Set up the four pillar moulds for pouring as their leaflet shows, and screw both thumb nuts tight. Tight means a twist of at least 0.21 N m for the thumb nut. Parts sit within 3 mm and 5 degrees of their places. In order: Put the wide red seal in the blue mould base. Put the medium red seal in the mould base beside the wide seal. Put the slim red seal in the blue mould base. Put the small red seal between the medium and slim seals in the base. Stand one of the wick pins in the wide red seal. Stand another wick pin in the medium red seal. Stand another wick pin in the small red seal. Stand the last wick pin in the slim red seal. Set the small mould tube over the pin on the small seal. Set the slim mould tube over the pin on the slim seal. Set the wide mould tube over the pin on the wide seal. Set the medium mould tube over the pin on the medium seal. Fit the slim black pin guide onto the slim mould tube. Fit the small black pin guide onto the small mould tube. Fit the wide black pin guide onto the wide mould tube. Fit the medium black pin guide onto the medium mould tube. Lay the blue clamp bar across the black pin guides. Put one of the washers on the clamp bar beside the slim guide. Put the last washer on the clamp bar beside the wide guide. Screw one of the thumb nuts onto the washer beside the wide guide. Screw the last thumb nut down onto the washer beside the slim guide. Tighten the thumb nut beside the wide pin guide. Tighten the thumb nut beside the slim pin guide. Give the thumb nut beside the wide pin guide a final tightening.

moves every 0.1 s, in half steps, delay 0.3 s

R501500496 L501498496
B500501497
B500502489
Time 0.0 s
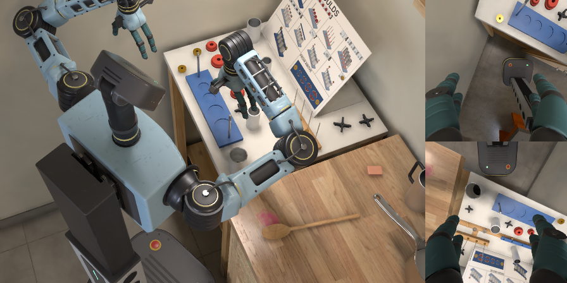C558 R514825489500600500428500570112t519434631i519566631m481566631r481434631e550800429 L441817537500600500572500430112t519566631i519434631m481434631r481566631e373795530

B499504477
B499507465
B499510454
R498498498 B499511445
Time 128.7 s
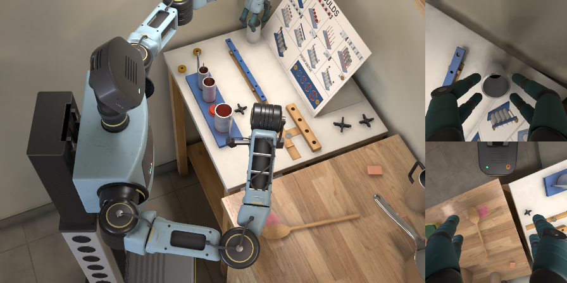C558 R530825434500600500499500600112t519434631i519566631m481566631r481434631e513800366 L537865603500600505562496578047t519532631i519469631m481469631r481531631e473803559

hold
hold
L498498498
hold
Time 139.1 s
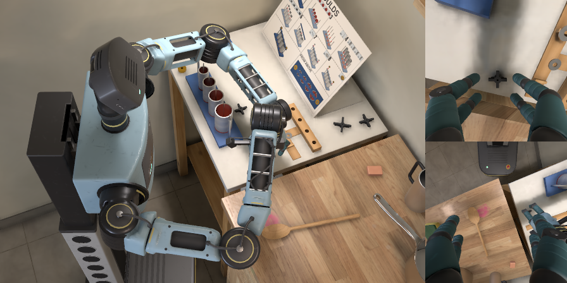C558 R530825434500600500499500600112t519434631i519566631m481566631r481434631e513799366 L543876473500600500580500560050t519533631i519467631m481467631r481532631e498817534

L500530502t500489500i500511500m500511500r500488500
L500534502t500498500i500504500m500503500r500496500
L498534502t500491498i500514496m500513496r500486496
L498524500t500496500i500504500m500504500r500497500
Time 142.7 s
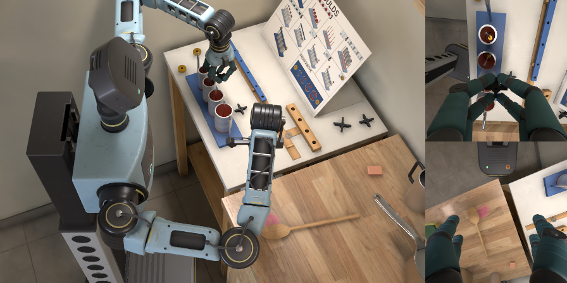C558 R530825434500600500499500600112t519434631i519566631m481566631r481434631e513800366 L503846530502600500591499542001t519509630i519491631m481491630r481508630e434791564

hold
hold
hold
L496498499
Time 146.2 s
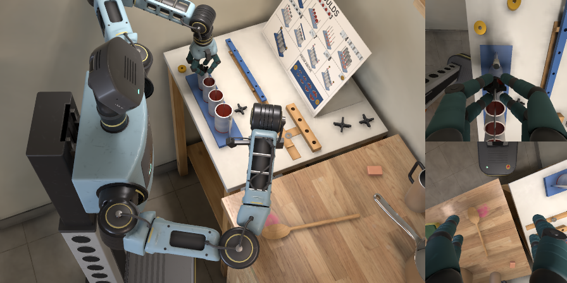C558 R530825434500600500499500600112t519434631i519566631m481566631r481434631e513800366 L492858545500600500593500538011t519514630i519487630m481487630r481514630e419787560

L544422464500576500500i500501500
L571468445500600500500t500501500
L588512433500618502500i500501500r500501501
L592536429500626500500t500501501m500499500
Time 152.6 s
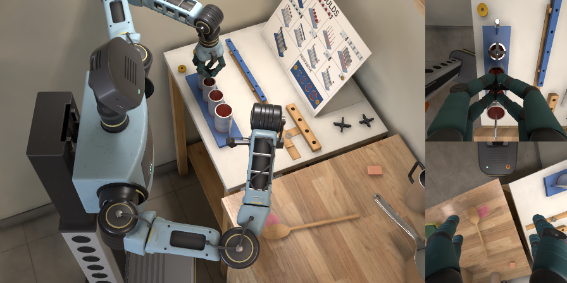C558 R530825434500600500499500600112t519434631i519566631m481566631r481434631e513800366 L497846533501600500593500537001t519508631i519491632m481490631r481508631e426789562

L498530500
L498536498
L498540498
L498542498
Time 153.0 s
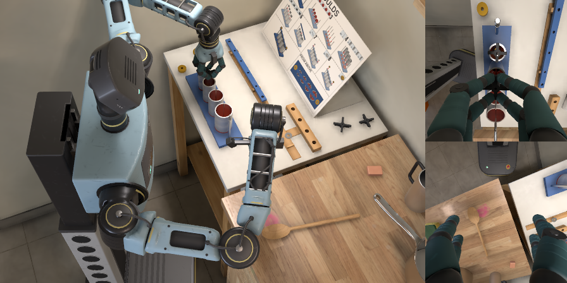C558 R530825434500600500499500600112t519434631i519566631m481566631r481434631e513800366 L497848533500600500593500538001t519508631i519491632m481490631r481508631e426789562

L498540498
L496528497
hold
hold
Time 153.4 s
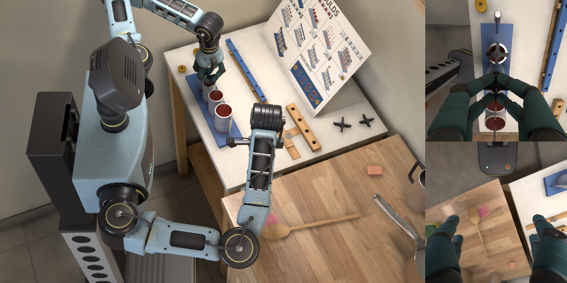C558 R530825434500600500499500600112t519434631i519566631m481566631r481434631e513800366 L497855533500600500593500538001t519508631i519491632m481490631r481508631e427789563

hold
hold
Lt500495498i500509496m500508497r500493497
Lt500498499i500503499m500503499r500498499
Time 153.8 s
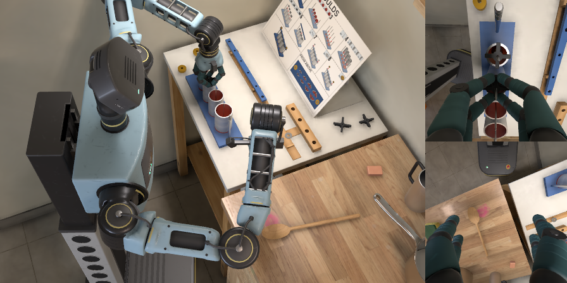C558 R530825434500600500499500600112t519434631i519566631m481566631r481434631e513800366 L497858533500600500593500538001t519508631i519491631m481490631r481508631e428788563

L498502498500500500500t500501500i500499500m500499500r500501500
Lt500503500i500496500m500496500r500503500
Lt500505500i500494500m500495500r500505500
Lt500508500i500492500m500492500r500508500
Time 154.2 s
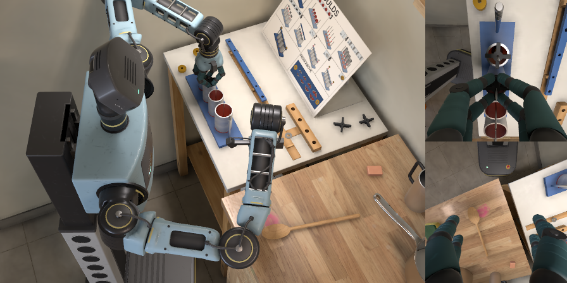C558 R530825434500600500499500600112t519434631i519566631m481566631r481434631e513800366 L497858533500600500593500538002t519509631i519491631m481490631r481509631e428788563

Lt500508500i500492500m500492500r500508500
Lt500507500i500493500m500492500r500508500
L498498500t499505500m500499500
L498480500i500501500r500502500
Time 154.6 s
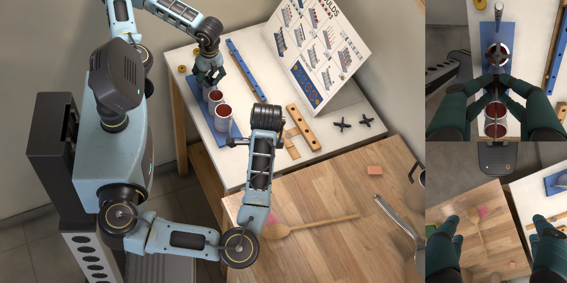C558 R530825434500600500499500600112t519434631i519566631m481566631r481434631e513800366 L497858533500600500593500538011t519514631i519486631m481485631r481513631e428789563

L498458500t500495499i500509498m500509498r500492498e494506499
L498430500t500487496i500519493m500518493r500481493e492508498
L498414498t500481493i500526488m500526488r500473488
L498416498t500500501i500501500m500501500r500500501
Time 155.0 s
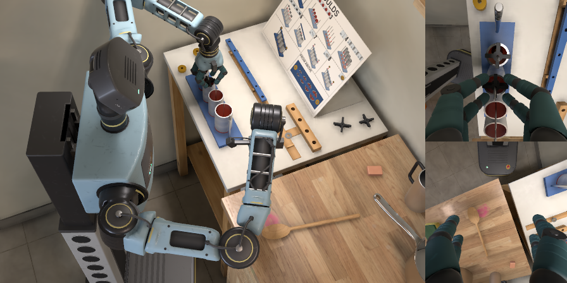C558 R530825434500600500499500600112t519434631i519566631m481566631r481434631e513800366 L497857533500600500593500538021t518519631i519482631m481482631r481518630e428789563

L498430498t500508504i500488505m500490505r500511505
L498456498m500490504
L498476498
Lr500503501
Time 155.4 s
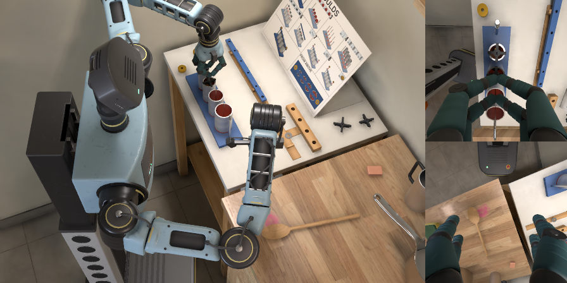C558 R530825434500600500499500600112t519434631i519566631m481566631r481434631e513800366 L497845533501600500593499538000t518510629i519495627m481493628r481507628e426789563

hold
hold
hold
B500500497
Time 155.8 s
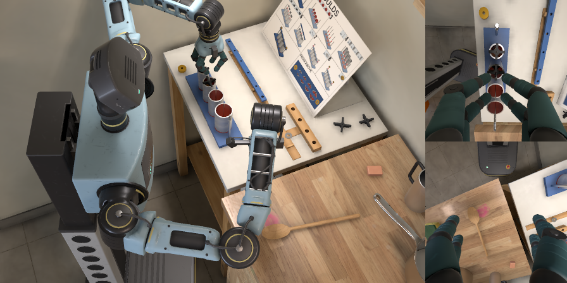C558 R530825434500600500499500600112t519434631i519566631m481566631r481434631e513800366 L497841533500600500593500538016t518516631i519484631m481484631r481516631e427790563

B500500487
B499501474
B499502460
B499502448
B498502438
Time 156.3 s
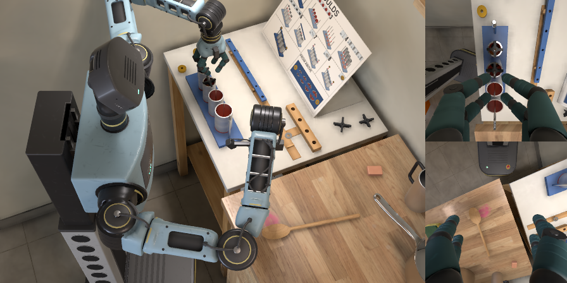C558 R530825432500600500502500600112t519434631i519566631m481566631r481434631e512800364 L499841531500600500593500535016t518516631i519484631m481484631r481516631e429790563

B498502431
B498503426
B498503423
B498503424
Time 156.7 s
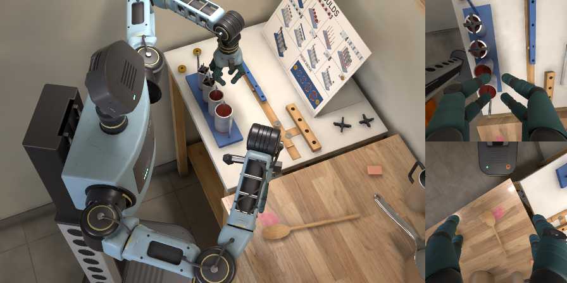C558 R527825416500600500517500598112t519434631i519566631m481566631r481434631e500800354 L513841519500600500598500520016t518516631i519484631m481484631r481516631e446790562

B499502428
B499502434
B498502442
B498502453
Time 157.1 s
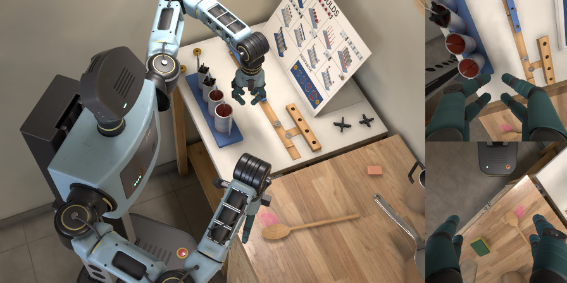C558 R519825396500600500539500592112t519434631i519566631m481566631r481434631e479800341 L528841500500600500600500498016t518516631i519484631m481484631r481516631e472790556

B499501467
B500501481
hold
hold
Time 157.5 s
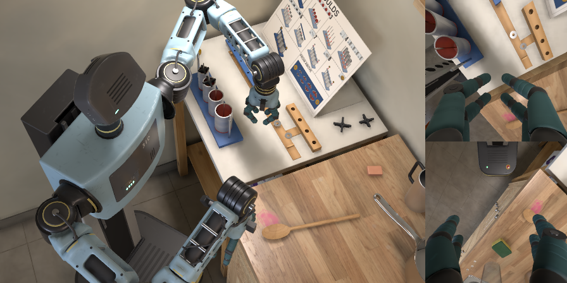C558 R511825383500600500553500585112t519434631i519566631m481566631r481434631e461800335 L536841484500600500598500482016t518516631i519484631m481484631r481516631e491790547

hold
hold
hold
hold
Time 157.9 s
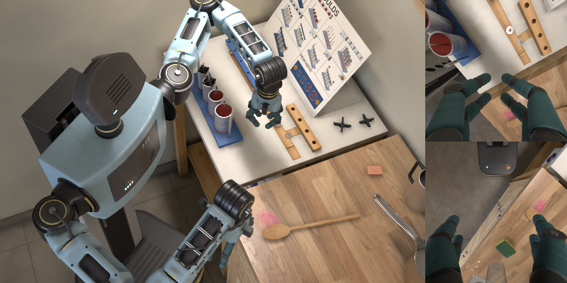C558 R510825381499600500555500584112t519434631i519566631m481566631r481434631e457800334 L537841482500600500598500480016t518516631i519484631m481484631r481516631e495790545

hold
L504518503500496500500
L517536506500486500500
L556538516502462498500
L600528529504436499500
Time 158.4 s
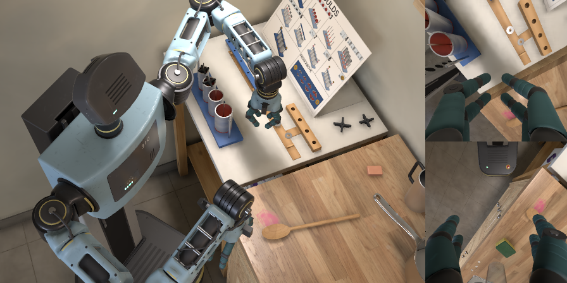C558 R510825381500600500555500584112t519434631i519566631m481566631r481434631e458800334 L537841482500600500598500480016t518516631i519484631m481484631r481516631e495790545

L638518541507414497500
L663512549507398497500
L673510553509390498500
L675510553509388496500
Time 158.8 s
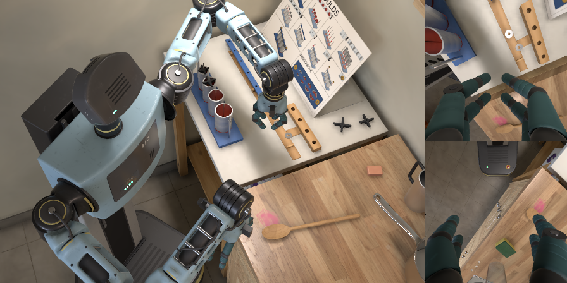C558 R510825381500600500555500584112t519434631i519566631m481566631r481434631e458800334 L544846484500600500600500496016t518516631i519484631m481484631r481516631e498790544

L677510553509386496500
L677512553509388496500
L672518555509392496500
L661530552509402496500e601532370
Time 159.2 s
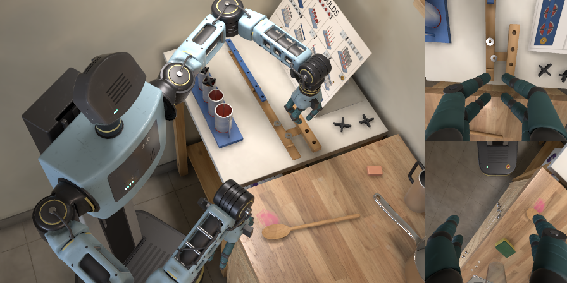C558 R510825381500600500555500584112t519434631i519566631m481566631r481434631e457800334 L570848492498600504587500549016t518516631i519484631m481484631r481516631e511794538

L620558542507420495500e580524384
L575586530507440495500
L532604521507464495500
L509610516
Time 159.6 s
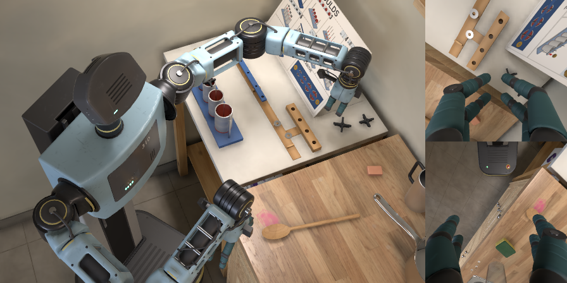C558 R510825381500600500555500584112t519434631i519566631m481566631r481434631e457800334 L598851500495600505546497588016t518516631i519484631m481484631r481516631e528801522

L498600510
L494580507
L495552503
hold
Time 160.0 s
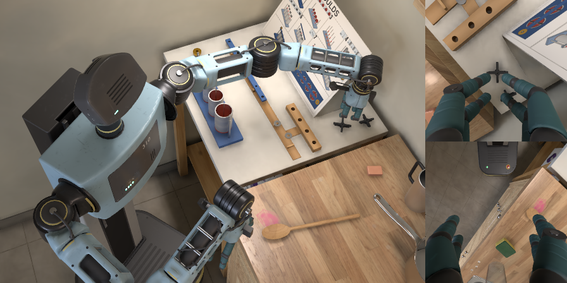C558 R510825381500600500555500584112t519434631i519566631m481566631r481434631e457800334 L607865504494600507522495597016t518516631i519484631m481484631r481516631e534805510

hold
hold
hold
L496508499
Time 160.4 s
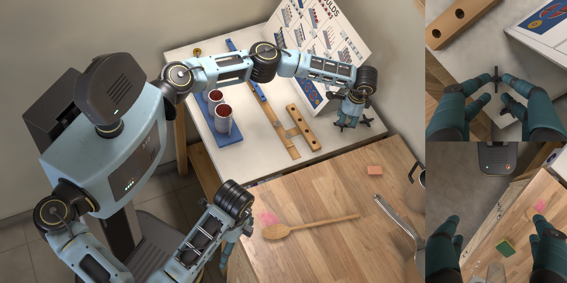C558 R510825381500600500555500584112t519434631i519566631m481566631r481434631e457800334 L607876505495600508521494597016t518516631i519484631m481484631r481516631e534809509

L496520499
L496528501
L496528501
L496526501
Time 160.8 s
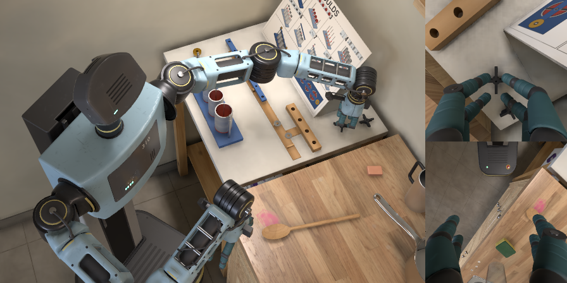C558 R510825381500600500555500584112t519434631i519566631m481566631r481434631e457800334 L607877506495600508521494597016t518516631i519484631m481484631r481516631e534809509

L496524501500500498500
L496518501
hold
hold
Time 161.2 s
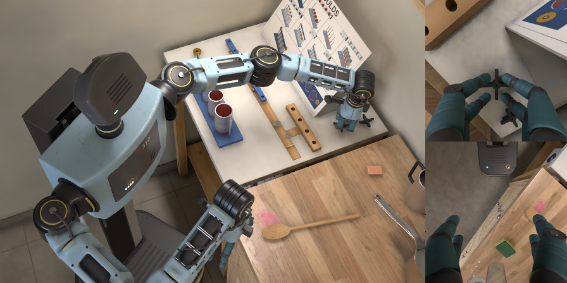C558 R510825381500600500555500584112t519434631i519566631m481566631r481434631e457800334 L607882506495600508521494597016t518516631i519484631m481484631r481516631e535811507

hold
Lt500494500i500505500m500504500r500495500
hold
Lt500494500i500505500m500504500r500495500
L496498501t500494500i500505500m500504500r500494500
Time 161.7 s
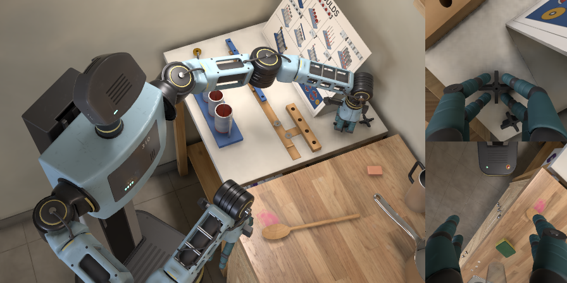C558 R510825381500600500555500584112t519434631i519566631m481566631r481434631e457800334 L607884506495600508521493597016t518516631i519484631m481484631r481516631e535812507

Lt500494500i500505500m500504501r500495500
Lt500496500i500503500m500504501r500494500
L496494499t500497499i500503499m500501500r500498499
L496478497t500495497i500509496m500506497r500493497
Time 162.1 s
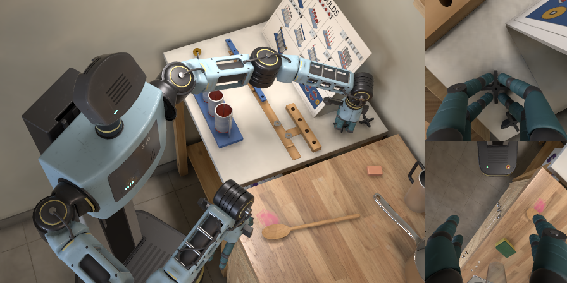C558 R510825381500600500555500584112t519434631i519566631m481566631r481434631e457800334 L607884506495600508521493597005t518510632i519489631m481488631r481510631e535812507

L495454495t500492496i500513494m500510495r500490495
L488420487r500490495
L474394478
L454376466i500511495
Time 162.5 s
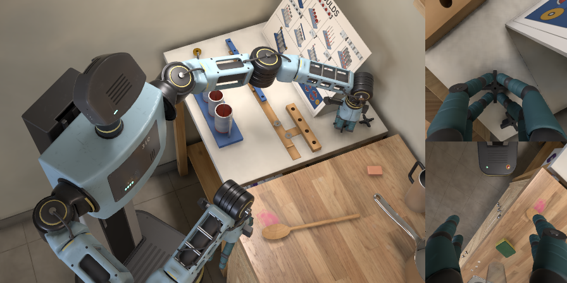C558 R510825381500600500555500584112t519434631i519566631m481566631r481434631e457800334 L607883506495600508521493597002t518508632i519489632m481489632r481508632e534812507

L432370455r500491496
L411372447
L400378442
L401390445
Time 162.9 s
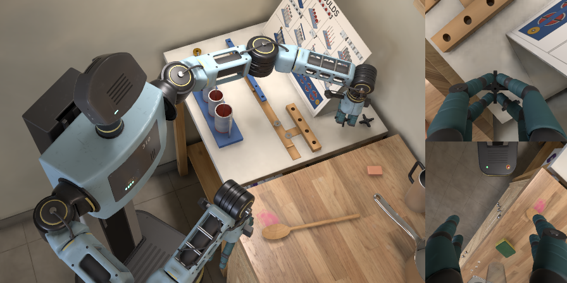C558 R510825381499600500555500584112t519434631i519566631m481566631r481434631e457800334 L605869503496600508521493597001t518507631i519490631m481490631r481507631e532806515

L410406451
L429434460
L447462472
L467482483
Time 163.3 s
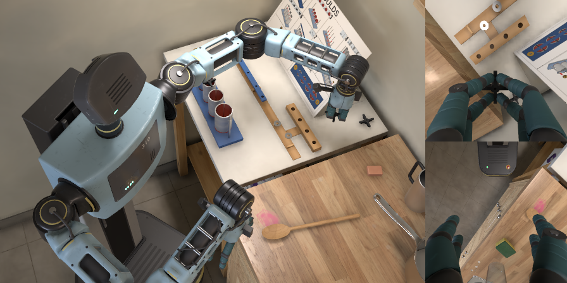C558 R510825381499600500555500584112t519434631i519566631m481566631r481434631e457800334 L591850495497600508521493597001t518507631i519490631m481490631r481507631e525800525

L481492492
hold
hold
hold
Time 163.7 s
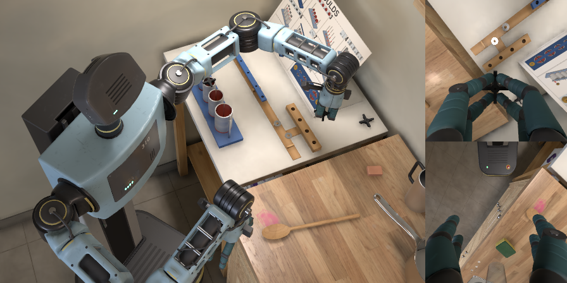C558 R510825381499600500555500584112t519434631i519566631m481566631r481434631e458800334 L582842490496600508521493597001t518507631i519490631m481490631r481507631e522798529

hold
B500500503
B500499513
B501499527
B502498541
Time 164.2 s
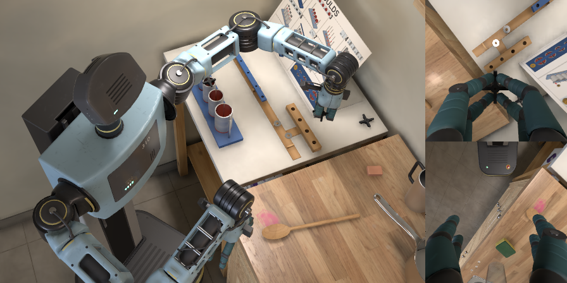C558 R510825381500600500554500584112t519434631i519566631m481566631r481434631e457800334 L581842489495600508521493597001t518507631i519490631m481490631r481507631e522798529

B502497552
B502497562
B502497570
B502496575
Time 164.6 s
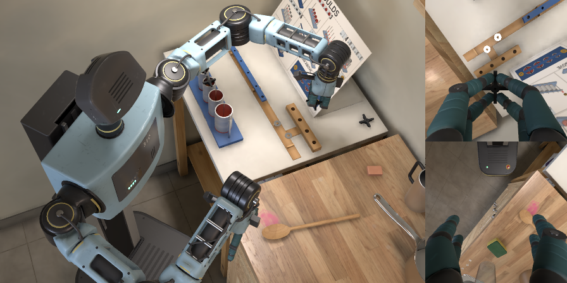C558 R515825388500600500547500588112t519434631i519566631m481566631r481434631e465800336 L576842502495600507512493599001t518507631i519490631m481490631r481507631e516798535

B502496577
B503496576
B503496572
B502497565
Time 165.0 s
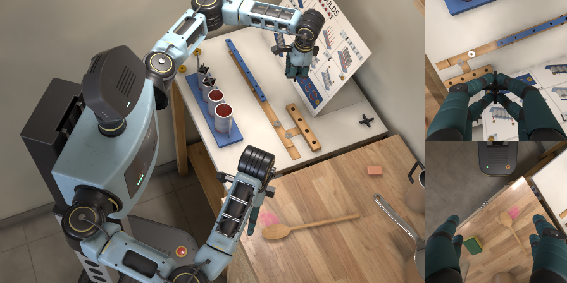C558 R524825406500600500528500596112t519434631i519566631m481566631r481434631e485800344 L561842530493600506492493599001t518507631i519490631m481490631r481507631e495798549

B501498555
B501498543
B501498530
B501499516
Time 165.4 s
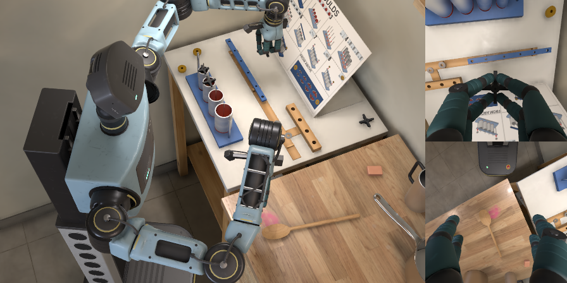C558 R529825425500600500508500600112t519434631i519566631m481566631r481434631e504800356 L540842554492600505472493596001t518507631i519490631m481490631r481507631e471798559

hold
hold
hold
hold
